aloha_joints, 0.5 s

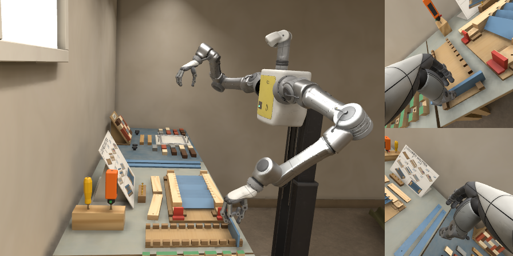R joints 40 77 -2 139 83 -96 50, 503 -322 1366, 0 0 -100, 98 21 0, 62, tips 12 12 134, 25 90 136, 6 89 136, -11 90 131. L joints -20 81 -31 109 8 -20 70, 400 539 914, -1 0 -100, -100 1 1, 20, tips 16 -32 134, 25 -69 135, 7 -69 136, -11 -43 71. Torso joints 906. Base. Camera 748 1664 1475, -14 -97 -18, -99 14 6
[-0.353, 1.406, -0.547, 1.909, 0.147, -0.355, 1.217, 0.20, 0.016, -0.032, 0.134, 0.025, -0.069, 0.135, 0.007, -0.069, 0.136, -0.011, -0.043, 0.071, 0.697, 1.335, -0.034, 2.422, 1.441, -1.682, 0.877, 0.59, 0.012, 0.012, 0.134, 0.025, 0.090, 0.136, 0.006, 0.089, 0.136, -0.011, 0.090, 0.131, 0.906, 0.000, 0.000, 0.000]

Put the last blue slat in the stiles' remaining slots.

[-0.352, 1.405, -0.547, 1.913, 0.145, -0.362, 1.217, 0.19, 0.015, -0.032, 0.134, 0.025, -0.068, 0.135, 0.007, -0.069, 0.136, -0.011, -0.043, 0.071, 0.696, 1.336, -0.034, 2.422, 1.441, -1.682, 0.877, 0.60, 0.012, 0.012, 0.134, 0.025, 0.090, 0.136, 0.006, 0.089, 0.136, -0.011, 0.090, 0.131, 0.906, 0.000, 0.000, 0.000]
